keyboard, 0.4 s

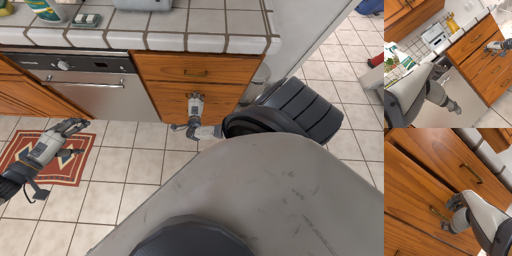R 5 661 435, 4 64 77, 3 -77 64, 37, tips 15 21 124, 21 73 125, 4 72 125, -12 73 122, -27 74 109. L -404 488 160, 23 82 52, -33 57 -75, 96, tips 15 12 123, 21 -106 124, 4 -106 125, -13 -107 122, -28 -104 102. Camera 1281, 0 93 38, 100 0 0

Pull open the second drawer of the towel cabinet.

R> d1 f22 w27 x13 thumb 0 5 0 index 0 -5 0 middle 0 -6 0 ring 0 -7 0 little 0 -6 0
